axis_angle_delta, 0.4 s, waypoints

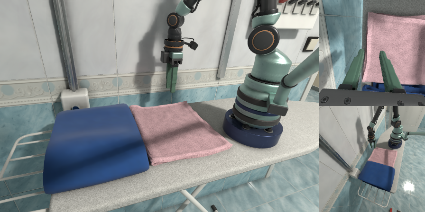R 303 -12 973, -1 0 -100, -70 71 1, 33. Camera 69 610 1244, 36 -81 -47, -90 -43 5

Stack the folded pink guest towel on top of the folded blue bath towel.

position: 0.5 0.5 0.2; rotation: -0.01 -0.58 0.82 0.4
